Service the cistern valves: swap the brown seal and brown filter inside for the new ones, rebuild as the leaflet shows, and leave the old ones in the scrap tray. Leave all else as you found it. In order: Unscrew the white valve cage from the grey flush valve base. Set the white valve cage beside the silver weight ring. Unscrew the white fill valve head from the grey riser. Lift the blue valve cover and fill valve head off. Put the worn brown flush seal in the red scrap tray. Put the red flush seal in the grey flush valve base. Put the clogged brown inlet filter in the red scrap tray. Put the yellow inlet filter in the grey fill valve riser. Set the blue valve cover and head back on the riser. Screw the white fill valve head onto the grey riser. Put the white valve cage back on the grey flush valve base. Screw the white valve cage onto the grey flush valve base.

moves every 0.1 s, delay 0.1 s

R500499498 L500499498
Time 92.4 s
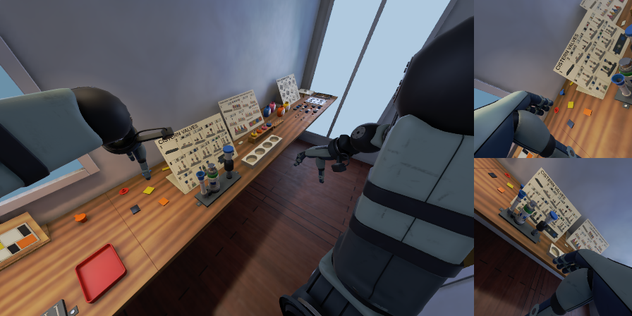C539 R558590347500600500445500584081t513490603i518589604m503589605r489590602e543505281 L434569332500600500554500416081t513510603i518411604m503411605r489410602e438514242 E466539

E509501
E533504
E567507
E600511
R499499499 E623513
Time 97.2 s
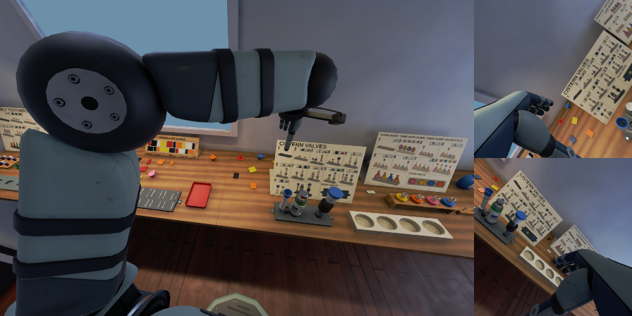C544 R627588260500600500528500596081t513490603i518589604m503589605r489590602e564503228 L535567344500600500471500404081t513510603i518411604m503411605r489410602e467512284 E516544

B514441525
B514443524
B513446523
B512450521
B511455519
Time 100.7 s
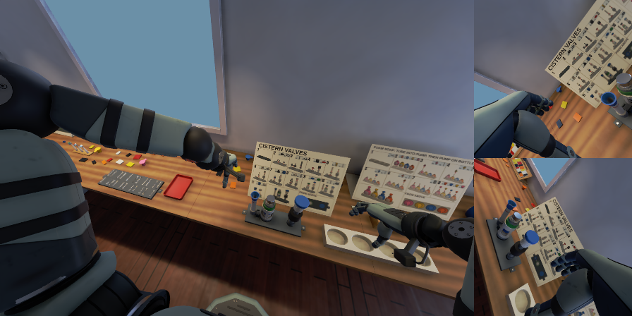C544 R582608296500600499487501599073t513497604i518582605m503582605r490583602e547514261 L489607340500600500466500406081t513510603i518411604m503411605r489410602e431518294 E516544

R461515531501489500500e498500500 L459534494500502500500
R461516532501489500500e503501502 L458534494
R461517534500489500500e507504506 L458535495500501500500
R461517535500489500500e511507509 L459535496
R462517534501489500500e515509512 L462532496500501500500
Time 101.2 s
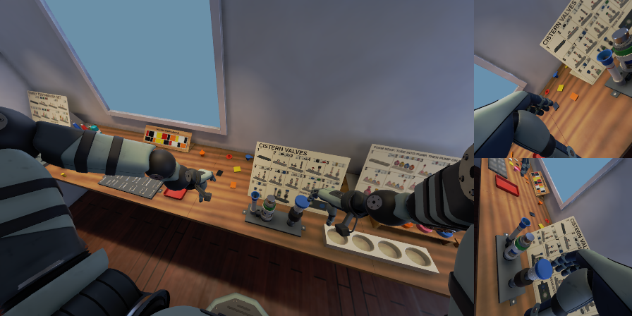C544 R561617314500600499467501594074t513496605i518582605m503582605r490583602e546514262 L467626339500600500464500407081t513510603i518411604m503411605r489410602e409532297 E516544

R463517533501490501500e513513516 L466528495
R463516531501490501500e509516520 L476520495500501500500
R462516529501489500500e502519521 L485513497
R465514526501490500500e503519519 L494506498
R470512523500492500500e501518517
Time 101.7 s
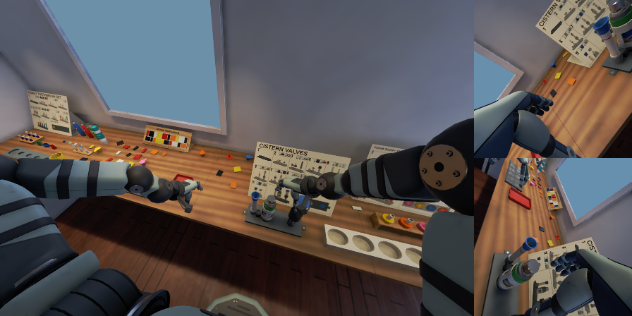C544 R542626331500600500449500586074t513496605i518582605m503582605r490583602e551521270 L454638337501600499463500407081t513510603i518411604m503411605r489410602e392549291 E516544

R479507517500494500500e500514513
R487504510501496500500e502510509
R494501504501498500500
hold
hold
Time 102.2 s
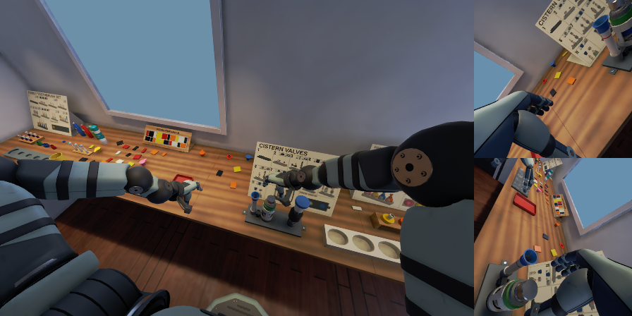C544 R533629338500600500443500582074t513496605i518582605m503582605r490583602e552527275 L454638337500600499463500407081t513510603i518411604m503411605r489410602e391550290 E516544

hold
R501500499
hold
L501498499
L501498498
hold
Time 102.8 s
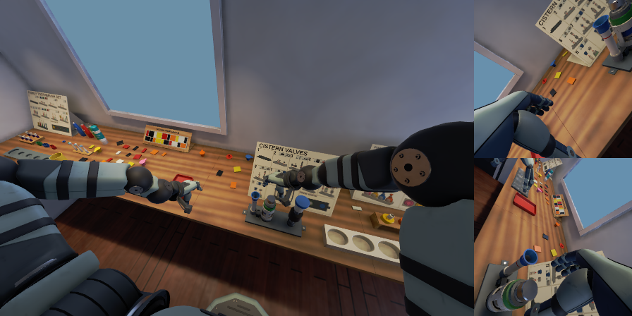C544 R533629338500600500443500582074t513496605i518582605m503582605r490583602e552527275 L454638337500600499463500407081t513510603i518411604m503411605r489410602e391549290 E516544

hold
hold
R501502499500503500500
R501506498500506500500
R500511497500510500500e501505504
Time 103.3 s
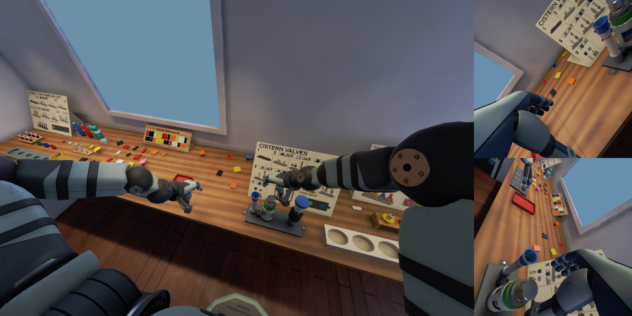C544 R533630339500600500445500584074t513496605i518582605m503582605r490583602e551527275 L454638337500600499463500407081t513510603i518411604m503411605r489410602e391549290 E516544

R500513498500513500500e504506505
R501514498500515500500e501507505
R501515498500515500500e499509506
R500516498500516500500e500510507
R500515498500516500500e497510508
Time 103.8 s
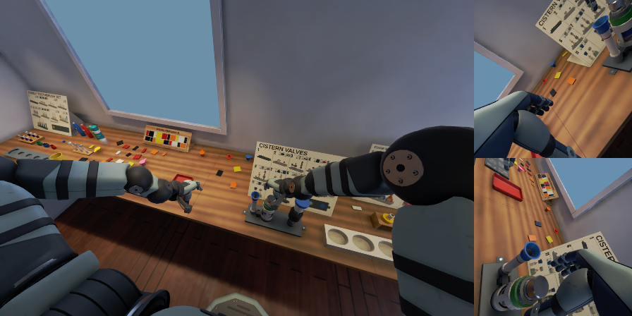C544 R533637338500600500467500594074t513496605i518582605m503582605r490583602e552529277 L454638337500600499463500407081t513510603i518411604m503411605r489410602e391549290 E516544

R500515498501517500500e496511508
R500516498501517500500e498514509
R500516499500517500500e501517510
R500516500500516500500e500518511
R500515499500515500500e497517510
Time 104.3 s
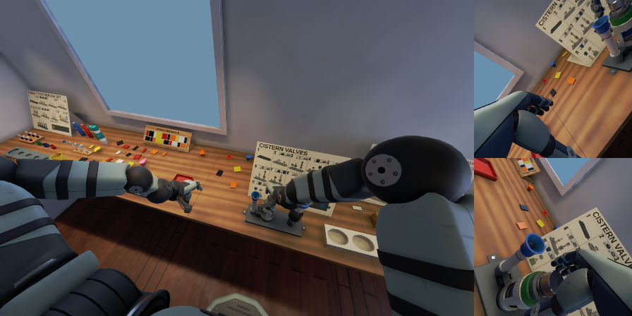C544 R533646338500600500498500600074t513496605i518582605m503582605r490583602e551536282 L454637337500600499463500407081t513510603i518411604m503411605r489410602e392549290 E516544

R500513498500513500500e497516509
R501509498500509500500e500514507
R501507498500506500500e502511505
R502506499500505500500e500510504
R501506499500505500500e497509504
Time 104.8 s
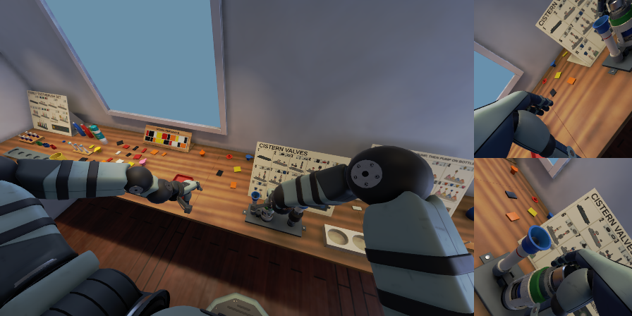C544 R533652338499600500516501599074t513496605i518582605m503582605r490583602e551543285 L454638337500600499463500407081t513510603i518411604m503411605r489410602e392549290 E516544

R501505498500504500500
R500505498501507500500
R500503499501520499500e495515506
R500501499500535500500e494527510
R501500499500543500500e491533510 L500499499
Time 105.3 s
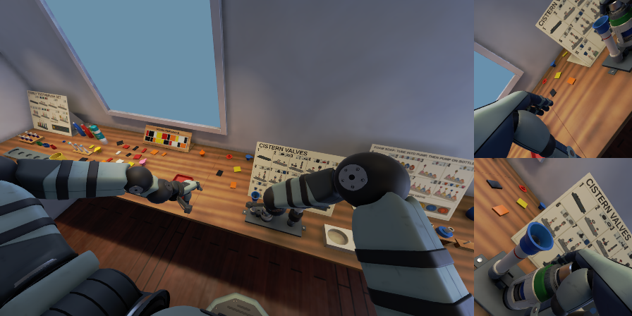C544 R533654338500600500538500592074t513496605i518582605m503582605r490583602e549548288 L454638337500600499463500407081t513510603i518411604m503411605r489410602e392549290 E516544

R501500499500545500500e482534508
R501499498500545499500
R501499498500542499500t500501500i500498500m500498500r500498500
R501499498500527500500t500505500i500495500m500495500r500495500
Rt500508500i500492500m500491500r500492500
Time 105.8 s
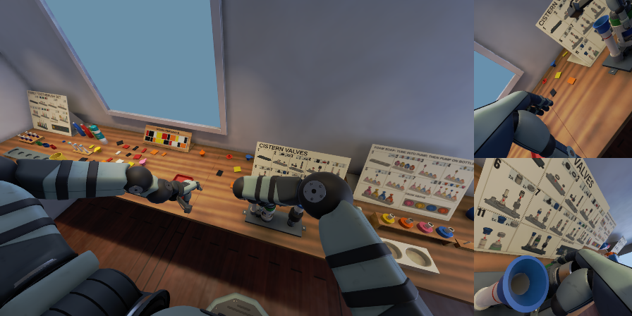C544 R533654338500600500592500539072t513497605i518581605m503581605r490582602e539563291 L454638337500600499463500407081t513510603i518411604m503411605r489410602e392549290 E516544

R502498499t500510500i500490500m500490500r500490500
Rt500511500i500489500m500489500r500489500
Rt500511500i500494500m500495500r500490500
Rt500499500i500500499m500500499r500495500
R499500498t501516498i500491499m500496499
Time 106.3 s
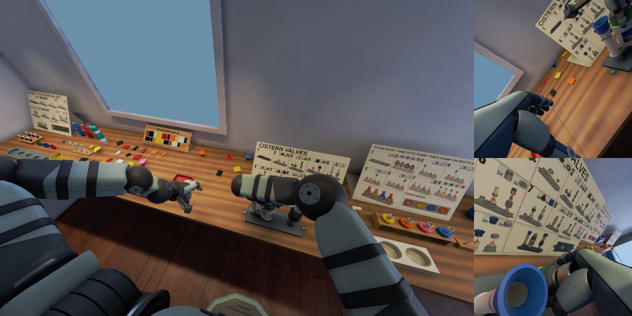C544 R533654338500600500593500536051t513508605i518571605m503571605r490567602e537565291 L454638337500600499463500407081t513510603i518411604m503411605r489410602e391549290 E516544

Rt502533492i499480497m500490498
Rt504544485i499473495m500485497
Rt504540487
Rt503537488i499472495m501482497r500497500
Rt503532490i499475495r500494500
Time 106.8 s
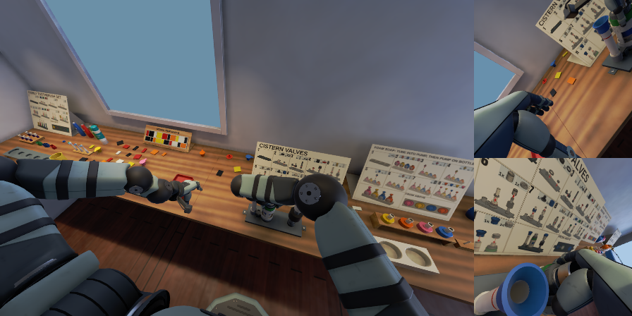C544 R533654338500600500593500537046t513512604i518571605m502571605r490567602e538565291 L454638337500600499463500407081t513510603i518411604m503411605r489410602e392549290 E516544

R501501498500497500500t502528492i499477496m501484497r500493500
R501501498500477500500t502524495i499481497m501486498
R501502498499455500500t500519497i499485498m501489498
R500502498500444501500t496514498i500488499m502492499e547474497
R499502499500442501500t491509499i501491500m502495500
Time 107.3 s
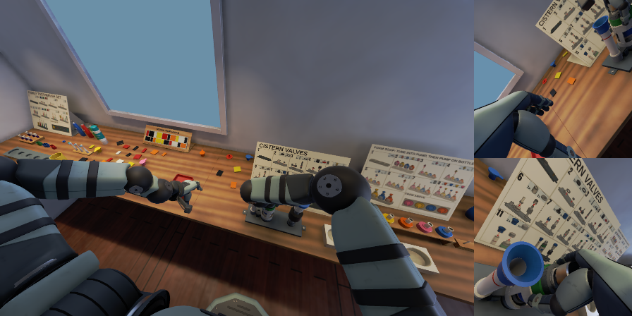C544 R534654339500600500570500571045t519510605i517568605m502568605r489559602e544559291 L454638337500600500463500407081t513510603i518411604m503411605r489410602e392549291 E516544

R499502498500442501500t491510499i501493500
R500503497499443500500
R501503496500444500500t500511499
R501503497500445501500t501510499m500495499
R502503498500456501500t501507500i500499500m500498500r500501500
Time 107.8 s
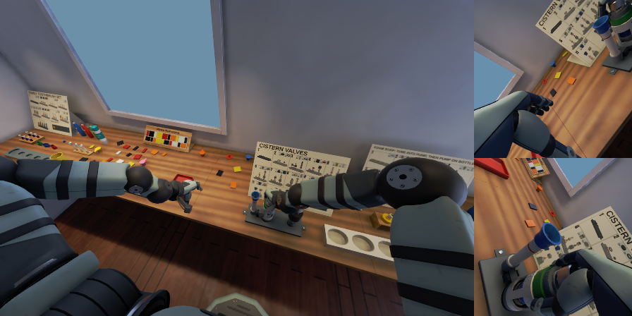C544 R533653339501600500477500597045t513509604i518565605m503568606r489561602e568549286 L454638337500600500463500407081t513510603i518411604m503411605r489410602e392549291 E516544

R502503498500470501500t499500500i500505500m500504499r500509500
R502503498500484500500t498494500i500511500m500509500r500514500
R502502499t498493500i500510500m500510500r500515500
Rt498493500i500507500m500508500
R501499499500501500500t499497500m500503500
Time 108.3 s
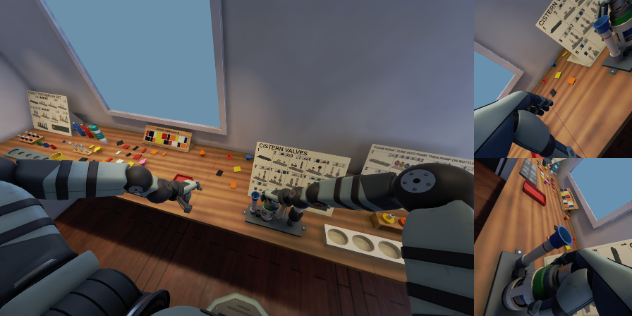C544 R533654338500600500443500582061t513503605i518576606m503576606r489576603e575550284 L454638337500600499463500407081t513510603i518411604m503411605r489410602e391549290 E516544

R501499498500519500500t500499500
R500500498500541500500
R500500498500553500500
R499499500500555500500
R500499500500556500500
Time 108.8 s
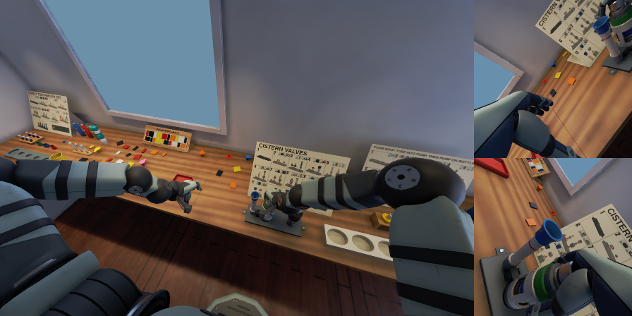C544 R533654338500600499497501600064t513500605i518577606m503578605r489578603e567549286 L454638337500600500463500407081t513510603i518411604m503411605r489410602e391549290 E516544

R501499500500557499500
R501499499500558499500
R501499498501558499500t500501500
R501499497500548499500t500504500i500497500m500496500r500497500
R500500497500532499500t500508500i500493500m500493500r500493500
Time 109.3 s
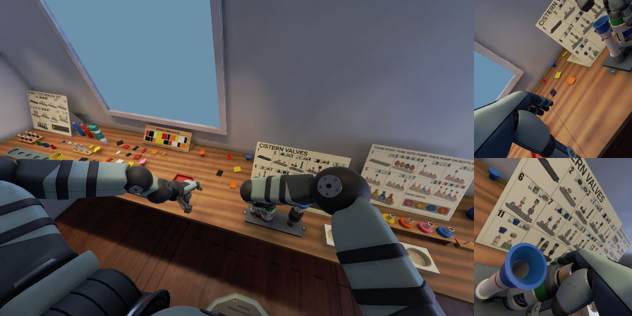C544 R533654338499600500583500556064t513501604i518577606m503578605r489578603e545559291 L454638337500600499463500407081t513510603i518411604m503411605r489410602e392549290 E516544

R501500497500517499500t500510500i500490500m500490500r500490500
R501499498500507500500t500508500i499497500m500498500r500495500e488502498
Rt501521498i499490500m500495499
R500499498500499500500t503537491i499480498m500491498
R501499498500483500500t504543486i499474496m500487497
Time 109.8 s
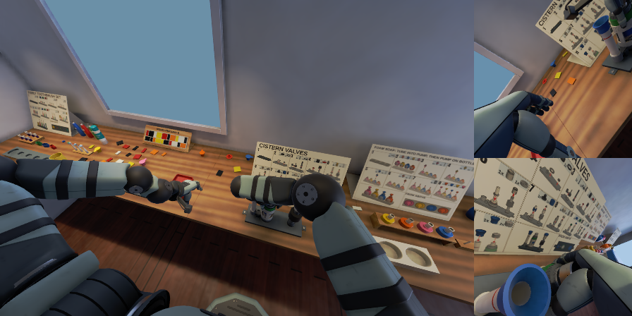C544 R533654338499600500593501536050t513510605i518572606m503573605r489570603e536564290 L454638337500600499463500407081t513510603i518411604m503411605r489410602e392549290 E516544

R502500499500461500500t504540486i499474495m501486497e533480501
R503499499500447500500t504542484i498470493m501482496r500496500e546475499
R503499499501442501500t503538486i498473494r500495500
R502500500501443501500t502532490i498478496m502487498
R501500499500444500500t500525494i499484498m502490499
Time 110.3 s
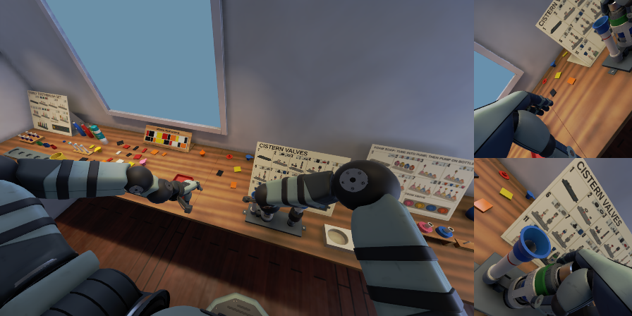C544 R533654338499600500541501591048t514511605i518571605m502571605r489566603e552554290 L454638337500600500463500407081t513510603i518411604m503411605r489410602e392549291 E516544

R501500499500445500500t498518497i500489499m502494499
R500499499500445501500t498512499i500492500m502495500
R500499499501452501500t499507500i500496500m501497500e531505493
R501499500501465501500t501501500i499500500m499500500
R501499500501480501500t502501500i499501500r500501500
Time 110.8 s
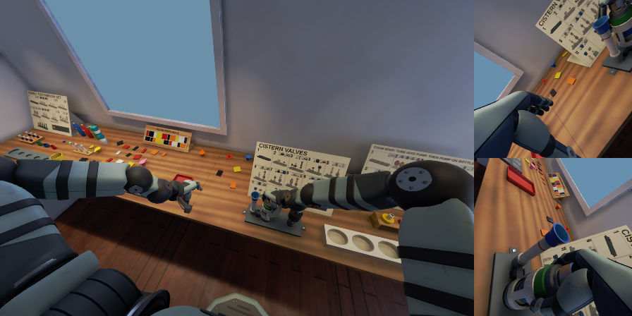C544 R532654338500600500452500588050t512508605i518571605m503571605r489565603e572549284 L454638337500600499463500407081t513510603i518411604m503411605r489410602e391549290 E516544

Rt501501500m500501500r500502500
R500500499t500501500i500501500m500502500
R500500499500500500500t499500500i500502500r500502500
R501500499500512500500t499497499i500505500m500505500r500506500
R501500499500535500500t498492499i500508500m501508500r500510500
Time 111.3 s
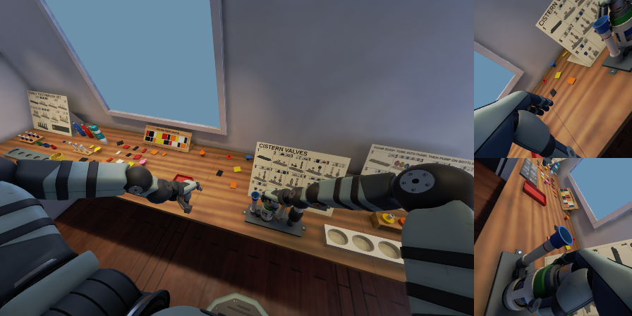C544 R533655338500600500444500583054t515506605i517573605m502573605r489567603e575551284 L454638337500600499463500407081t513510603i518411604m503411605r489410602e391550290 E516544

R500500498500551500500t498491499i500507500r500510500
R499499498500555500500t499496500i500503500m501504500
R499498499500556499500t500500501m501500500
R500498500500557499500t500502501i500498500m500498500
R501499499501558499500i500498500
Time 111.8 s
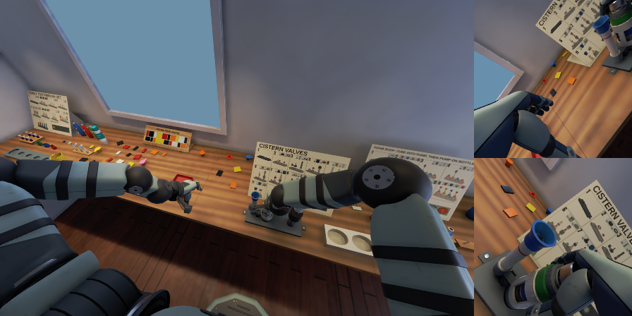C544 R533655338499600499530501595068t513499604i517580606m504580605r489578603e560551288 L454638337500600499463500407081t513510603i518411604m503411605r489410602e391550290 E516544

R502499499501558499500t500502500m500498500
R501499498500551499500t500503500i500499500m500498500r501498500
R500499497500537500500t500506500i500495500m500495500r501494500
R500499497500522500500t500508500i500492500m500492500r500491500
R500499498500510499500t500504500i500490500m500495500r500496500e486504497
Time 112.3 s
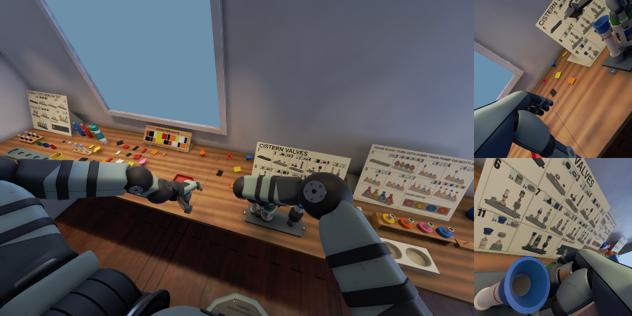C544 R533654338499600500591501540059t513504605i517575606m503575605r490575603e540564291 L454638337500600499463500407081t513510603i518411604m503411605r489410602e392549290 E516544

R501499498t500504500i500501500m500500499r500496500
Rt500504500m500501500r500497500
R501499498500489500500t500499500
R502500498500467500500t500513499i500490500m500495500e527482501
R502500498500450501500t502530493i500479498m500488498e543475500
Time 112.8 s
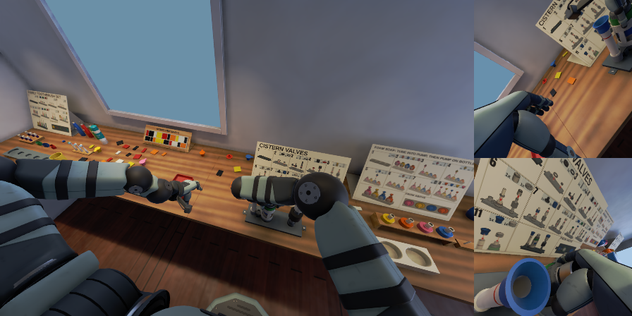C544 R533654338500600500589500546054t513508605i518575606m503574605r490568603e537563290 L454637337500600499463500407081t513510603i518411604m503411605r489410602e392549290 E516544

R501499498500443501500t504544484i499472495m500484497
R501499498500443501500t503543484i499474495e550478493
R501499499500444500500i499473494m501483497r500497500
R501500499501445500500t501536488i500476495m502485497r500496500
R501500500501445501500t500530492i500480497m502488498
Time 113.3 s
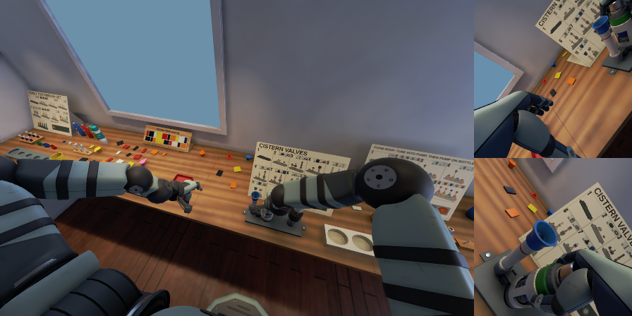C544 R532654338501600499508501600047t515512605i517571605m502572605r489567603e561551288 L454638337500600500463500407081t513510603i518411604m503411605r489410602e391549291 E516544

R501499500500448501500t499519496i500488499m501493499r500498499
R501499500500461501500t500505500i499498500m499499500r500501500
R501499500501476501500t500501500i499501500m499501500r500502500
R501499500501489501500t500501500i499502500r500503500
R501500500500496500500m500502500
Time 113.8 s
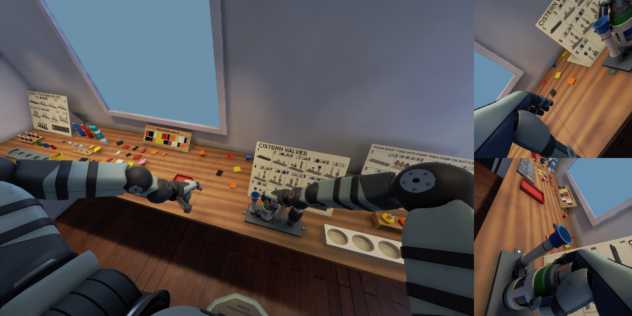C544 R533654338500600500444500583051t515508605i517572605m502572605r489567603e574550284 L454638337500600499463500407081t513510603i518411604m503411605r489410602e391549290 E516544

Rt499502500i500502500m500502500r500502500
Rt499499500i500504500m500505500r500504500
Rt498494499i500508500m500507500r500507500
Rt497490499i500508500m501508500r500508500
R500499499m501505500
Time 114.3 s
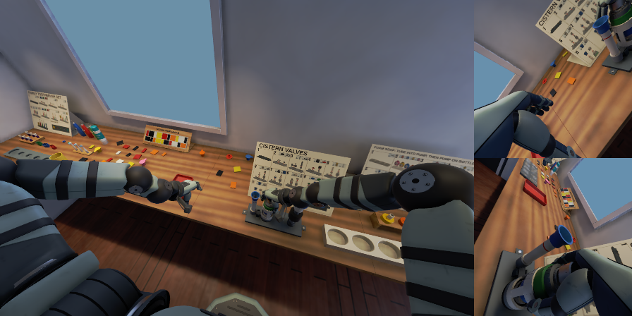C544 R533654338500600500442500582061t514504604i517578606m502578605r489574602e574550284 L454638337500600499463500407081t513510603i518411604m503411605r489410602e391549290 E516544

R500499498t499497500i500501500m501501500
R500498497t500501500i500498500m501498500
R501498497t500503501m500497500
Ri500497500m500497500
hold
